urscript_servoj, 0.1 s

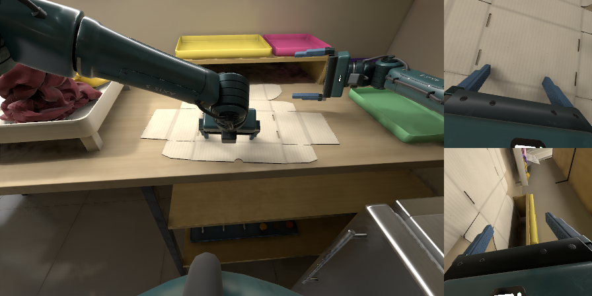R joints 89 46 -95 47 -5 64 -1, 663 -268 114, 41 90 -17, 7 16 99, 110. L joints 117 2 -119 94 -102 58 -89, 525 -54 18, 57 -7 -82, -11 -99 0, 110. Torso joints 257. Base. Head -4 42. Camera 112 -6 342, 74 -5 -67, -7 -100 0
servoj([1.5485, 0.8017, -1.6645, 0.8153, -0.0847, 1.1243, -0.0187]) # right
rq_move(0) # right
servoj([2.0372, 0.0370, -2.0744, 1.6351, -1.7767, 1.0143, -1.5455]) # left
rq_move(0) # left
set_torso([0.257])
set_base([0.000, 0.000, 0.0000])
set_head([-0.0706, 0.7317])

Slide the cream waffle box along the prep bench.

servoj([2.0398, 0.0379, -2.0746, 1.6569, -1.7824, 1.0171, -1.5246]) # left
set_base([0.000, 0.000, 0.0001])
